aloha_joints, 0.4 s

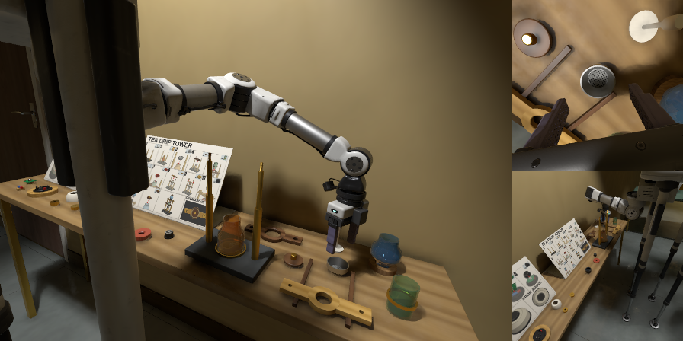R joints 14 101 114 95 80 66 24, 532 -445 86, 0 0 -100, 79 -61 0, 78. Torso joints 657. Base. Camera -72 -369 432, 92 26 -28, 29 -96 6
[0.240, 1.762, 1.988, 1.650, 1.392, 1.147, 0.419, 0.71, 0.657, 0.000, 0.000, 0.000]

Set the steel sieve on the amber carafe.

[0.254, 1.723, 2.021, 1.629, 1.428, 1.116, 0.414, 0.71, 0.657, 0.000, 0.000, 0.000]
